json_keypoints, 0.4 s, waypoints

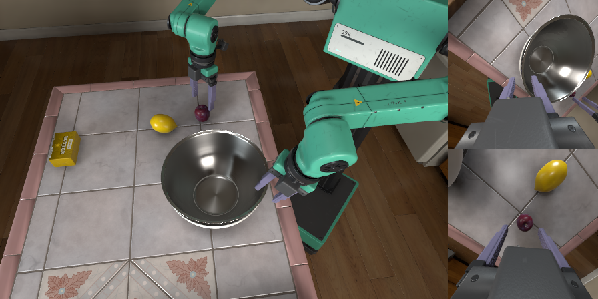R 391 -358 91, 7 -2 -100, -16 -99 1, 66. L 570 -12 170, 4 -31 -95, 12 -94 31, 36. Camera 868 93 750, -46 -35 -82, -62 79 1
{"right": {"points": [382.8, -356.2, 210.8, 397.6, -315.7, 90.8, 384.2, -400.7, 91.3]}, "left": {"points": [565.8, 25.4, 283.6, 573.3, -38.3, 178.4, 566.7, 14.2, 160.9]}}

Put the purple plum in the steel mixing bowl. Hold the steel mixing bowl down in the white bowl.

{"right": {"points": [382.3, -356.2, 203.8, 398.2, -316.1, 83.8, 384.1, -400.9, 84.4]}, "left": {"points": [564.4, 24.5, 278.6, 573.0, -39.8, 174.0, 566.2, 12.4, 156.1]}}
